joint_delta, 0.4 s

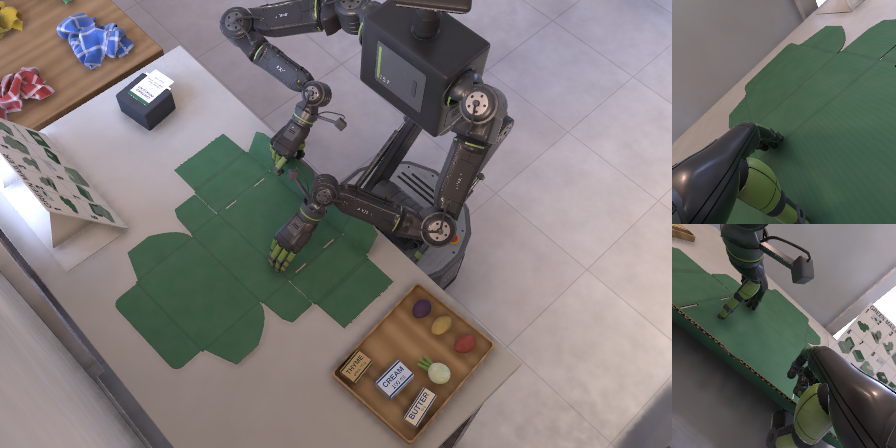R joints 72 48 -100 141 15 -86 93, 386 -120 832, 21 3 -98, 97 12 21, 29, tips 16 17 107, 16 77 107, 6 43 74, -10 40 66, -21 39 59. L joints 47 19 -55 97 19 -85 51, 541 51 796, 2 0 -100, -100 6 -2, 96, tips 15 13 123, 21 -106 124, 4 -102 126, -13 -107 122, -28 -104 102. Torso joints 350. Base. Camera 1107 772 2506, -36 -35 -87, -71 70 1

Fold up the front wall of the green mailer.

R500500500500500500500499t500500500m500500500r500501500l500500500 L516521509508567537410499t500499500i500500500m500497499 B500500500
